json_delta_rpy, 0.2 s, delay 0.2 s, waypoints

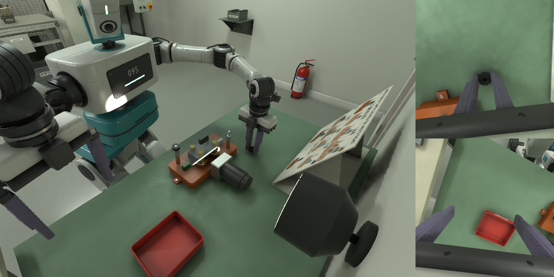R 357 -408 222, 0 0 -100, 0 100 0, 128. L 570 114 19, 0 0 -100, 95 -32 0, 26. Base. Camera 692 -508 575, -35 69 -64, 89 45 -1

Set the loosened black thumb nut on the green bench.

{"right": {"position": {"x": 0.9, "y": 0.6, "z": 0.1}}, "left": {"position": {"x": 0.0, "y": -0.4, "z": -2.5}, "grip": 0.13}}
